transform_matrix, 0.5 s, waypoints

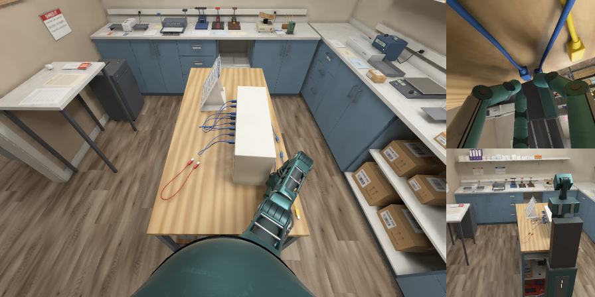R 380 -197 33, -67 26 -69, -72 -45 53, 21, tips 0 -8 153, 25 15 152, -17 10 152. Base. Head 0 50. Camera 107 0 757, 64 0 -77, 0 -100 0
matrix: 0.177 -0.717 -0.674 0.380 -0.853 -0.453 0.259 -0.197 -0.491 0.529 -0.692 0.033; gripper: 0.021; thumb: 0.000 -0.008 0.153; index: 0.025 0.015 0.152; middle: -0.017 0.010 0.152
base: 0.000 0.000 0.000
head: 0.000 0.872

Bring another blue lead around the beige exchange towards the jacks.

matrix: 0.181 -0.714 -0.676 0.379 -0.851 -0.458 0.256 -0.198 -0.492 0.529 -0.691 0.017; gripper: 0.022; index: 0.026 0.014 0.153
